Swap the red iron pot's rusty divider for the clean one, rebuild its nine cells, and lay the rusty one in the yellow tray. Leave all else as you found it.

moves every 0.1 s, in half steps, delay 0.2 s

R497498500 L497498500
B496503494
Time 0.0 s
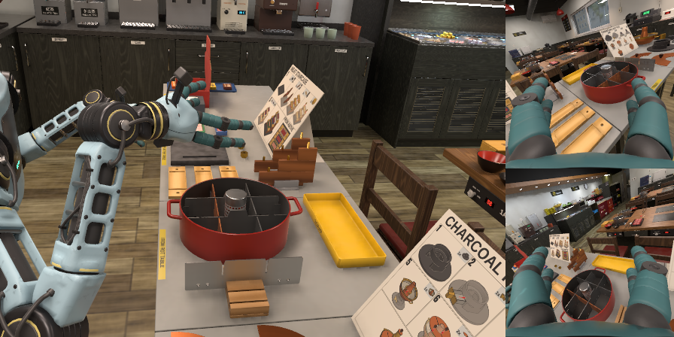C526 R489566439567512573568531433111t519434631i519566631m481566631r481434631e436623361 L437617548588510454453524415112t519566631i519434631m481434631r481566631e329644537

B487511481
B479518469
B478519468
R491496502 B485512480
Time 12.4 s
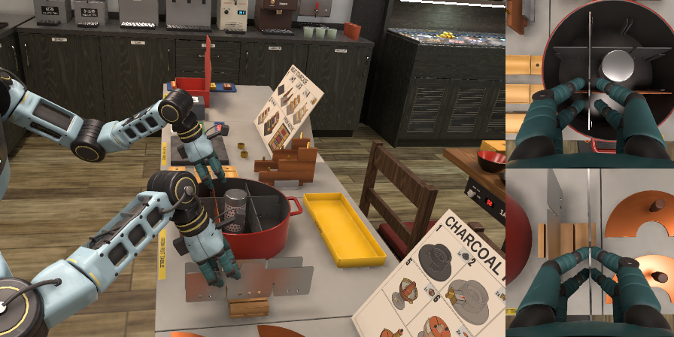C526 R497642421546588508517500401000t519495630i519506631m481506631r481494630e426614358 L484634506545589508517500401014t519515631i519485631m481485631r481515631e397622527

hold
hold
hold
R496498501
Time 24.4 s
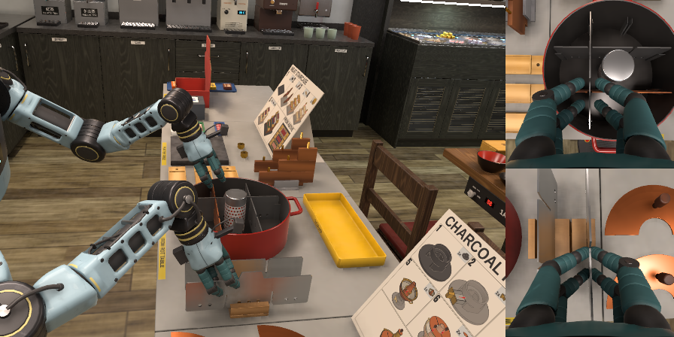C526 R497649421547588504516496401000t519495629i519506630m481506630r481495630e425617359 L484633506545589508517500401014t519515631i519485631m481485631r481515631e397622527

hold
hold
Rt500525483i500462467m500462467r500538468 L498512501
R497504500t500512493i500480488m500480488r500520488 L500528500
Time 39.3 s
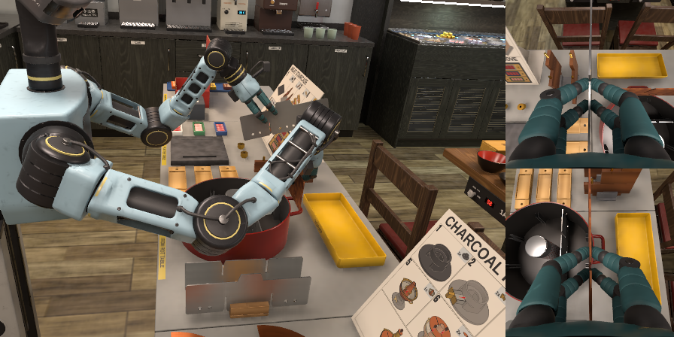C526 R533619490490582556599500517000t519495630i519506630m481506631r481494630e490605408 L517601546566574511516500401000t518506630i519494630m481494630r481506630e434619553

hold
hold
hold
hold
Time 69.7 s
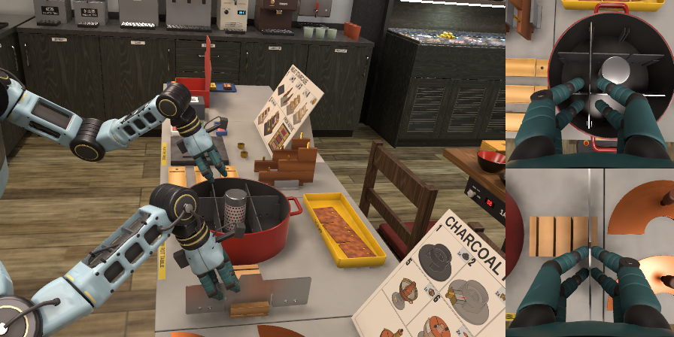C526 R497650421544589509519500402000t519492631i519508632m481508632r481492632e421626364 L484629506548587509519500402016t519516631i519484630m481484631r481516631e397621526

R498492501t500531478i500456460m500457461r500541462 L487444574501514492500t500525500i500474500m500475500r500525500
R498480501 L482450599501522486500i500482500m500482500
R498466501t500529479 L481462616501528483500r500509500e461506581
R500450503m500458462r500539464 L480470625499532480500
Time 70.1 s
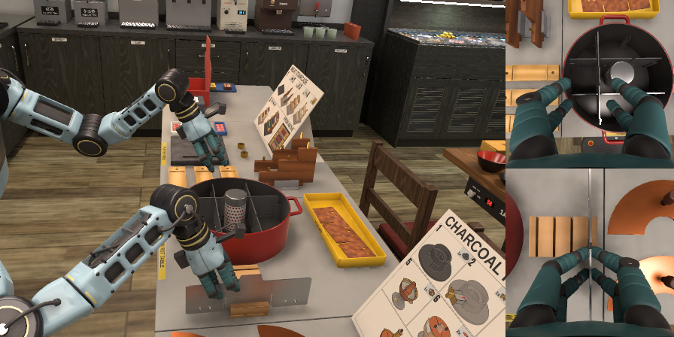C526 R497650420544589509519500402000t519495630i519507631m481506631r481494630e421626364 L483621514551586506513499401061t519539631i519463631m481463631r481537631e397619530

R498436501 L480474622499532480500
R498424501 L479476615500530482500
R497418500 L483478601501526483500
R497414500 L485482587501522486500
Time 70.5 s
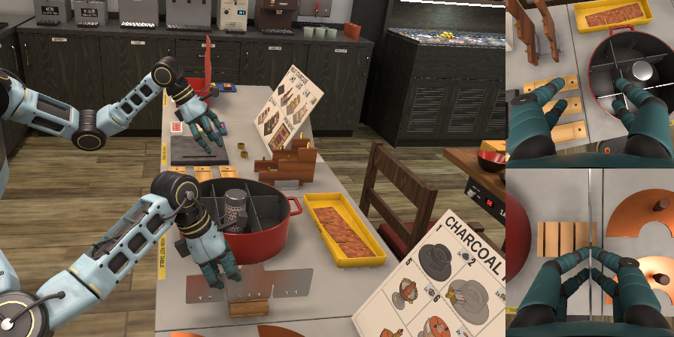C526 R497642421544589509519500402000t519495630i519506631m481506630r481495630e424624365 L481616534560580496496498400070t519543631i519458631m481457631r481543631e390621542

R496424501 L488488566501516489500
R496438501 L489492549501512492500
R497460503 L492494531
R497476500
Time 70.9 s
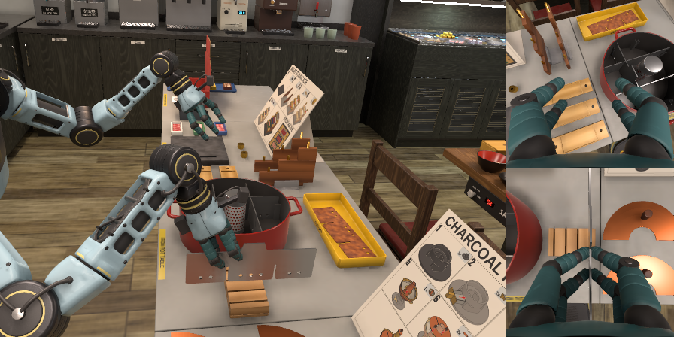C526 R497630421544589509519500402000t519495630i519506631m481506630r481495630e428621367 L479614547565576489483500401070t519543631i519457631m481457631r481543631e384621550

hold
R497494500
hold
hold
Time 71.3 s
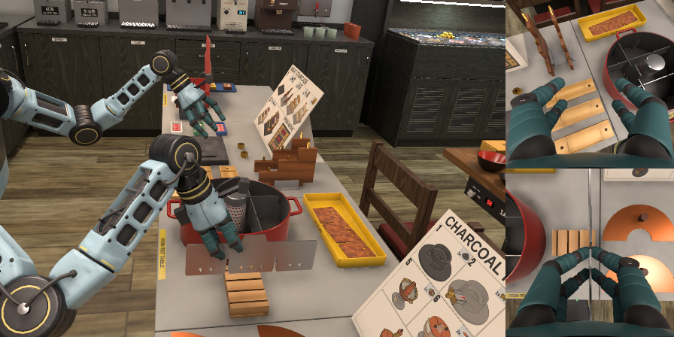C526 R497626421544589509519500402000t519495630i519506631m481506630r481495630e430619369 L478613550565575488481500402070t519543631i519457631m481457631r481543631e383621551

R496488514e509492508
R493478529e519482513
R491470557500502497500e534468524
R489468580e542462537
R486474604499500496500e546468560
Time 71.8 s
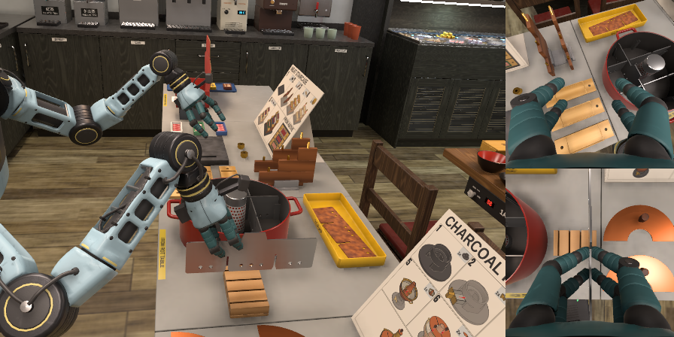C526 R497625423544589509519500402000t519495630i519507631m481506630r481495630e431618369 L478613550565575488481500402070t519543631i519457631m481457631r481543631e383621551

R485480621e543480582
R481488629497500497500e539488601
R477492633e531490607
R475496634t500528480r500540463e524490608
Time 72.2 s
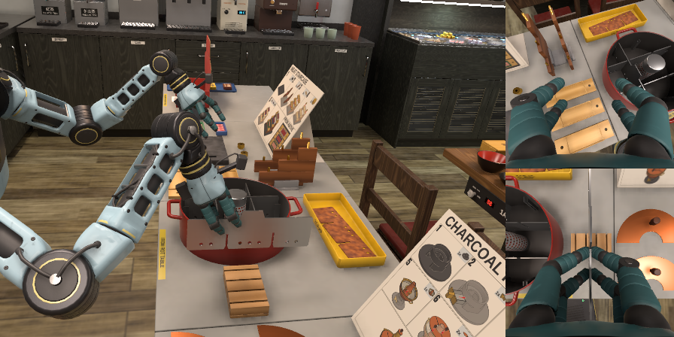C526 R495621437545589507518499402000t519495630i519506631m481506630r481495630e438613378 L478613550565575488482500402070t519543631i519457631m481457631r481543631e383621551

R474500633500500497500
R477500627499500496500
R476498620
R480500606
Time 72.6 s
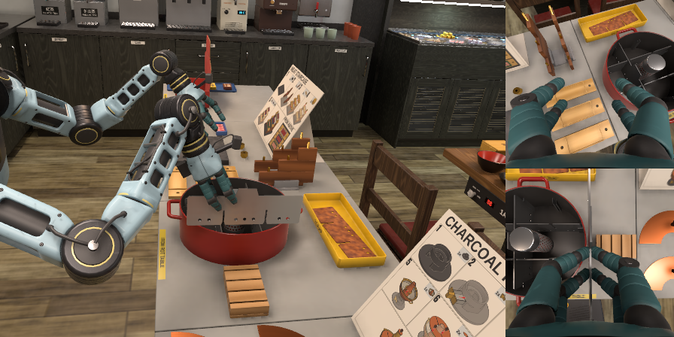C526 R492621459545589506517498402000t519495630i519506631m481506630r481495630e443612395 L478613550565575488482500402070t519543631i519457631m481457631r481543631e383621551

R483508591500500497500
R486520564
R491528539
R494530518
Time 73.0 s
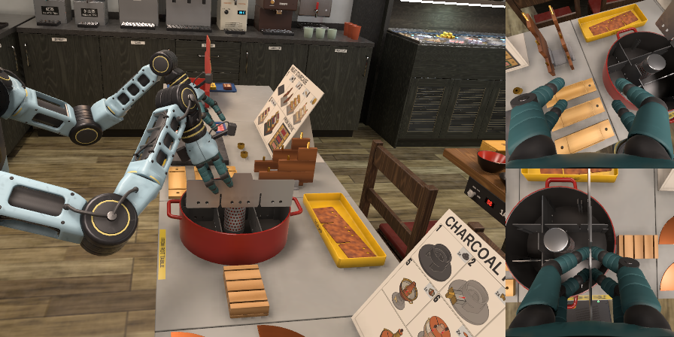C526 R489622478546589505517496402000t519495630i519506631m481506630r481495630e443609411 L478613550565575488482500402070t519543631i519457631m481457631r481543631e383621551

R498526507
R498516501
hold
hold
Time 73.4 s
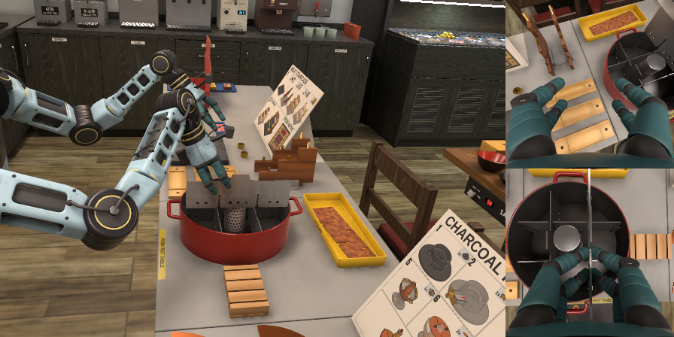C526 R489627483546589505517496402000t519495630i519506631m481506630r481495630e441611415 L478613550565575488482500402070t519543631i519457631m481457631r481543631e383621551

R497498497
hold
hold
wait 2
R499496496e505494496
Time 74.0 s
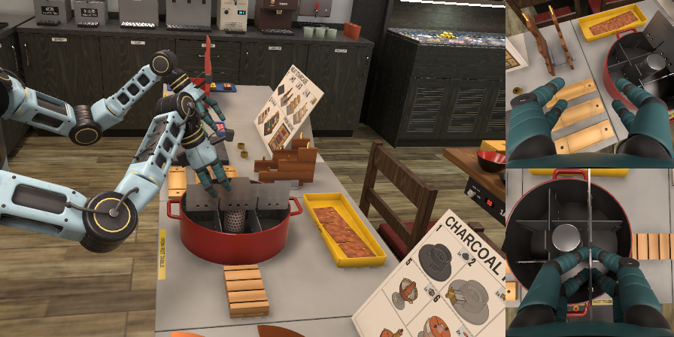C526 R489628483546589505517497402000t519495630i519506631m481506630r481495630e441612414 L478613550565575488481500402070t519543631i519457631m481457631r481543631e383621551

hold
hold
Rt500528481i500457459r500540462
hold
hold
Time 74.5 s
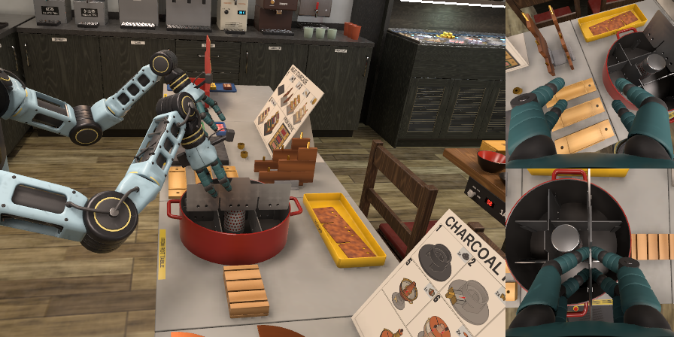C526 R489628483546589505517496402000t519495630i519506631m481506630r481495630e442611414 L478613550565575488481500402070t519543631i519457631m481457631r481543631e383621551

R496502495500502497500
R496508495500502494500
R495516494
R498520494
R498526494
R499532496
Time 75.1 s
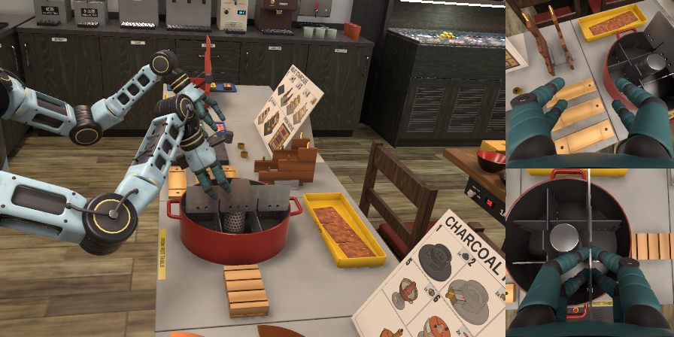C526 R488629482548588505516496401000t519495630i519506631m481506630r481495630e441612413 L478613550565575488481500402070t519543631i519457631m481457631r481543631e383621551

R497538497
R499540498
R499540496
R499540496
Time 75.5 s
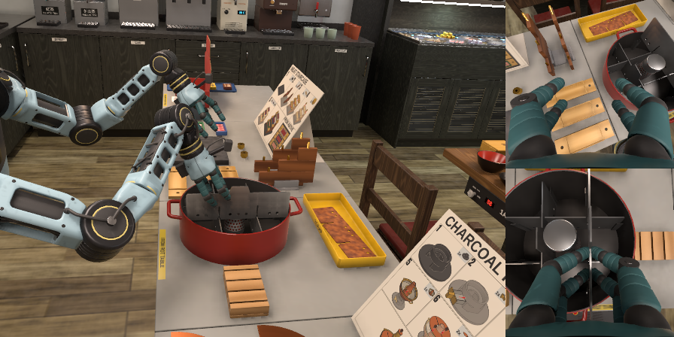C526 R489635482548588505516496401000t518495630i519506631m481506630r481495630e440615412 L478613550565575488481500402070t519543631i519457631m481457631r481543631e383621551

R497540497
R496542498
R497540497e495510494
R497536497
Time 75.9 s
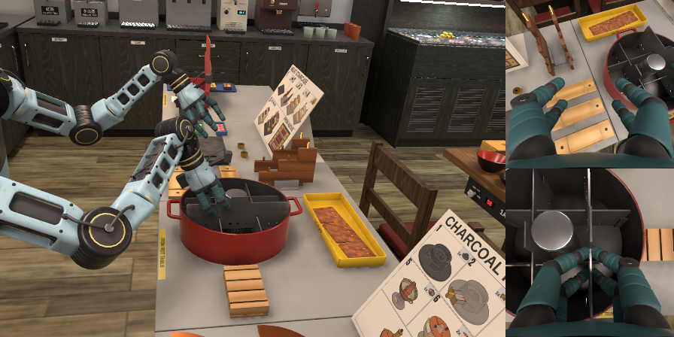C526 R489642482548588504516496401000t519495630i519506631m481506630r481495630e439618410 L478613550565575488481500402070t519543631i519457631m481457631r481543631e383621551

R497530497
R499522496t500527482
R499512496
hold
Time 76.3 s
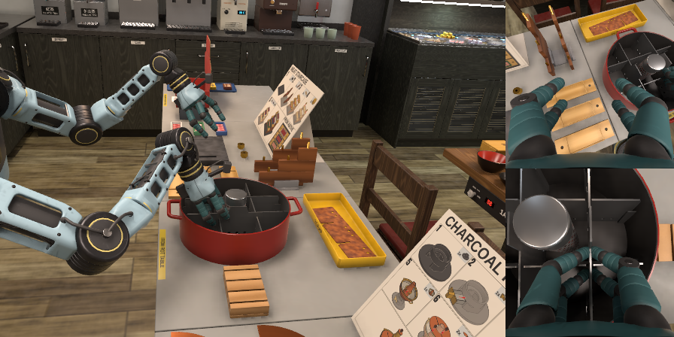C526 R489649482548588504516496401000t518495630i519506631m481506630r481495630e438620409 L478613550565575488482500402070t519543631i519457631m481457631r481543631e383621551

hold
hold
R497500497500500500500t500521487i500464472m500466474r500533473
Rt500508496i500486493m500487493r500513493
Rt500499500i500501500m500501500r500499500
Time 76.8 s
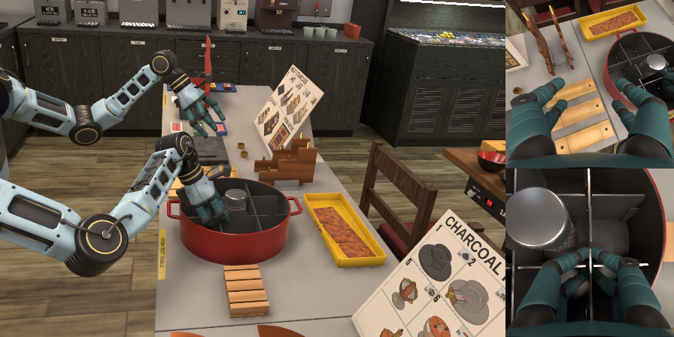C526 R489650482548588505516496401000t519495630i519506631m481506630r481495630e437621409 L478613550565575488482500402070t519543631i519457631m481457631r481543631e383621551

R499494498t500497500i500503500m500503500r500497500
R500478497t500495500i500505500m500505500r500496500
R500458497t500491500i500509499m500509500r500492500
R500436500i500507499m500507500r500492500
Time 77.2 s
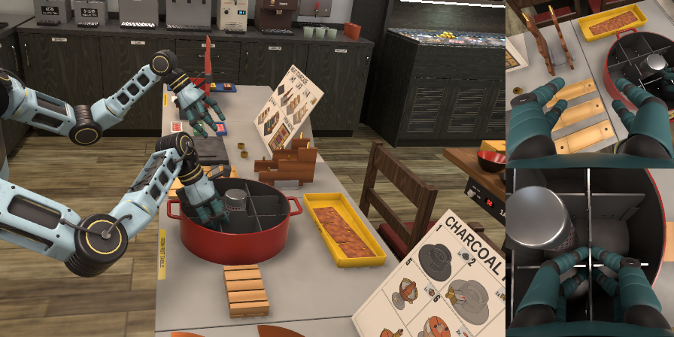C526 R489650482548588504516496401001t519492630i519509631m481509631r481491631e437621409 L478613550565575488481500402070t519543631i519457631m481457631r481543631e383621551

R498418501i500505500r500494500
R500402497500498500500t500499500r500498500
R501392483500496497500t500494500i500507500m500507500r500493500e523456502
R510396450502490493500t500482500i500518500m500519500r500482500e523464462
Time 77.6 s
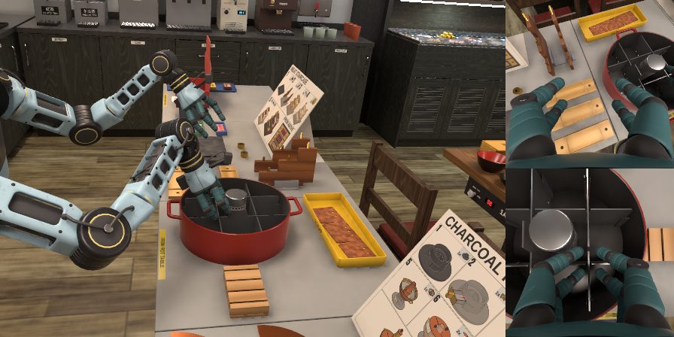C526 R489640482548588505516496401016t519484631i519516631m481516631r481484631e439618410 L478613550565575488481500402070t519543631i519457631m481457631r481543631e383621551

R517406415505482488500t500474500i500526500m500526500r500474500e518478419
R524426383508474485500t500479500e507496381
R527446365509470482500e490506356
R527460359509470482500r500494500e477506349
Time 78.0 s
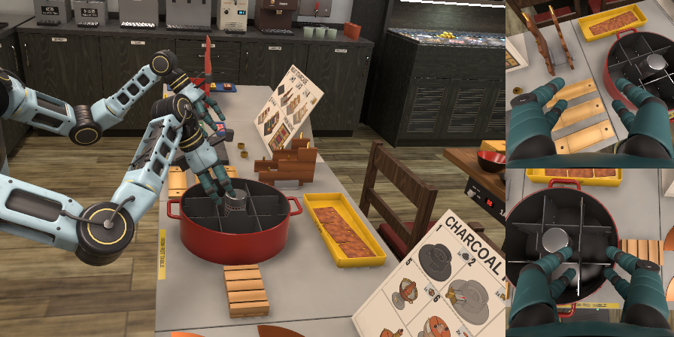C526 R491624474551585510523497403053t519464631i519534631m481534631r481466631e442612406 L478613550565575488481500402070t519543631i519457631m481457631r481543631e383621551

R525468363507472484500
R521472380505474485500
R515476398505478488500
R512480422504482489500
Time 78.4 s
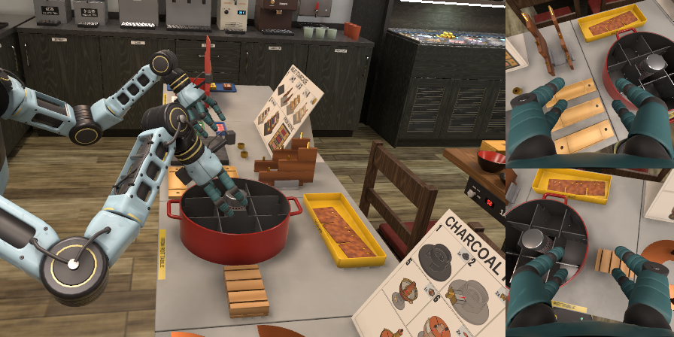C526 R496617452556579523538500408069t519457631i519543631m481542631r481457631e440613382 L478613550565575488481500402070t519543631i519457631m481457631r481543631e383621551

R507486444504486492500
R506492466
hold
hold
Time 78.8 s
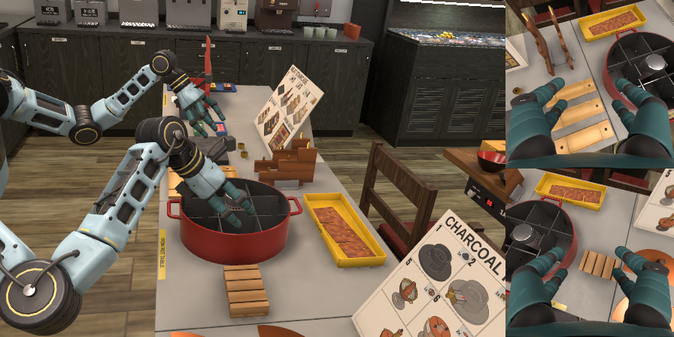C526 R498614440558575531548499412069t519457631i519543631m481542631r481457631e433612367 L478613550565575488481500402070t519543631i519457631m481457631r481543631e383621551

hold
R497498500
hold
hold
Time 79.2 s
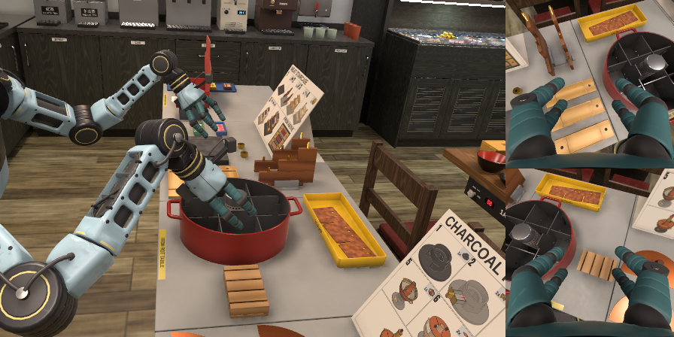C526 R498614439558575532549499413069t519457631i519543631m481542631r481457631e432612365 L478613550565575488481500402070t519543631i519457631m481457631r481543631e383621551

hold
hold
hold
hold
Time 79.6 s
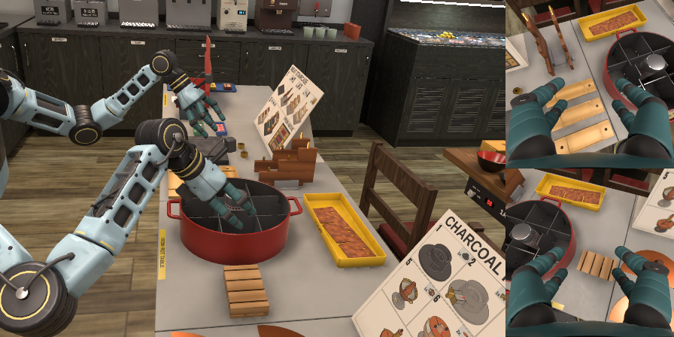C526 R498614439558575532548499413069t519457631i519543631m481542631r481457631e432612365 L478613550565575488481500402070t519543631i519457631m481457631r481543631e383621551

hold
hold
hold
hold
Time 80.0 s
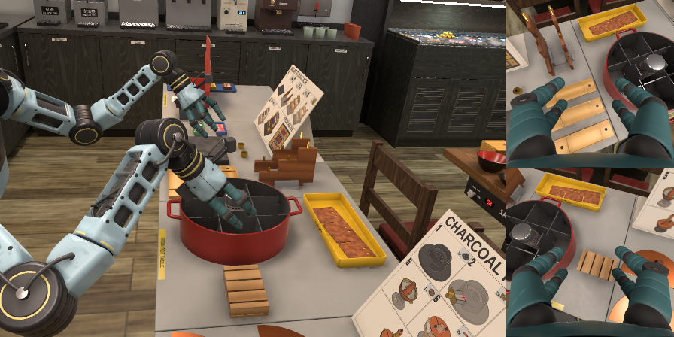C526 R498614439558575532548499413069t519457631i519543631m481542631r481457631e432612365 L478613550565575488481500402070t519543631i519457631m481457631r481543631e383621551

done
